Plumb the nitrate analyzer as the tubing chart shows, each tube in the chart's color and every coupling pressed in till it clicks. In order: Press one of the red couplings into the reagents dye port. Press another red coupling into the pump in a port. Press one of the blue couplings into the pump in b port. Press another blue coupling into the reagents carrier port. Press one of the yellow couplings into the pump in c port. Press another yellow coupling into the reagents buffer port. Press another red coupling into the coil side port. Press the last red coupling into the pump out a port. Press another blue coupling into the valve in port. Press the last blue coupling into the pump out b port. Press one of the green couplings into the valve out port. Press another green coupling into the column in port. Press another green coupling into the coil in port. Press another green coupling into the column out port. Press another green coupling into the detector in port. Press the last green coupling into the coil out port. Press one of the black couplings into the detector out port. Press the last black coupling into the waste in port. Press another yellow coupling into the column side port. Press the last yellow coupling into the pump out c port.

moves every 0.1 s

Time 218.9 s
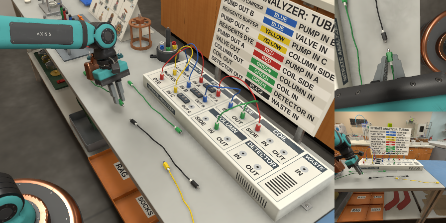C541 R461675468519596478423501436013

R517490450508507507500
R517492450507507506500
R518493451507508505500
R518494451507508505500
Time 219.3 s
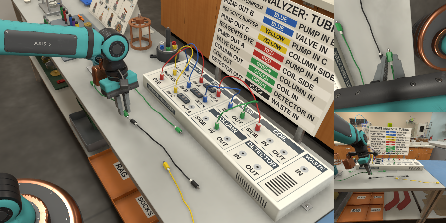C541 R467672450509599487418501443013

R519495450508508505500
R521496451508508505500
R523496451508508505500
R525496453509508505500
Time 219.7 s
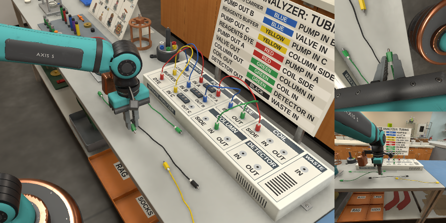C541 R475671432502600498412501452013

R526496453510508505500
R527497453510508505500
R527497453510508505500
R528497455510509505500
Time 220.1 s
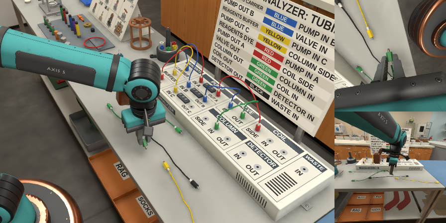C541 R485670415496599512408501461013

R527496456510509505500
R528498457511509504500
R528499458511509504500
R527497457512510504500
